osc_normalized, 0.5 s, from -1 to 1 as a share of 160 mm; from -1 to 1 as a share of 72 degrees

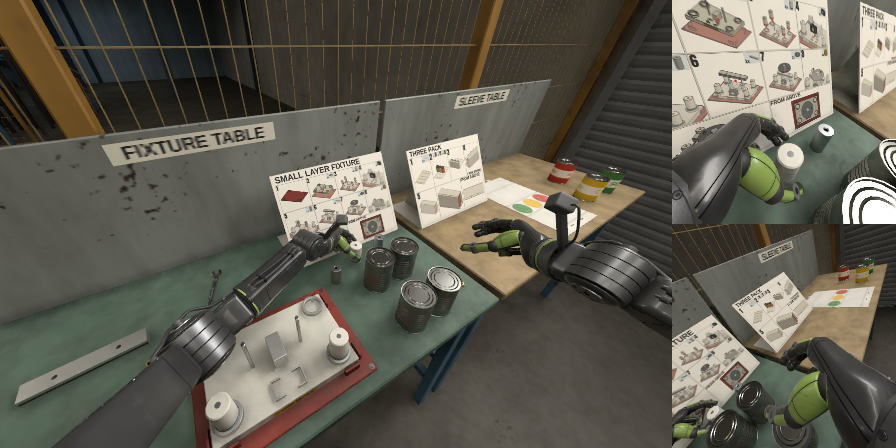R 519 -305 240, 56 60 -57, 74 -68 1, 60, tips 15 9 124, 24 85 125, 6 84 125, -10 40 66, -21 39 60. L 688 -61 56, 12 -69 -71, -99 -17 0, 63, tips 15 -8 125, 24 -85 126, 6 -86 125, -10 -40 66, -22 -39 59. Base. Camera 111 -3 583, 80 0 -60, 0 -100 0

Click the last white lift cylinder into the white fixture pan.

[0.000, 0.000, 0.000, 0.000, 0.000, 0.000, -0.26, 0.000, 0.000, 0.000, 0.000, 0.000, 0.000, 0.000, 0.000, 0.000, 0.000, 0.000, 0.000, 0.000, 0.000, 0.000, 0.003, -0.016, -0.034, 0.000, 0.000, 0.000, -0.16, 0.000, -0.024, 0.000, 0.001, 0.019, 0.001, 0.000, 0.031, 0.000, 0.000, 0.000, 0.000, 0.000, 0.000, 0.000, 0.000, 0.000, 0.000]
